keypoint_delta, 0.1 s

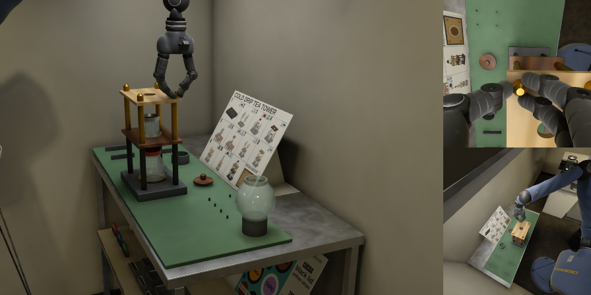R -138 301 1491, -4 100 -1, -92 -3 -39, 7, tips 0 -16 177, 15 15 178, -15 12 178. Base. Camera 643, 0 31 95, 100 -1 0

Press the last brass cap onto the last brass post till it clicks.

R499499500506501502496501497t500497500i500504500m500504500 B500500500
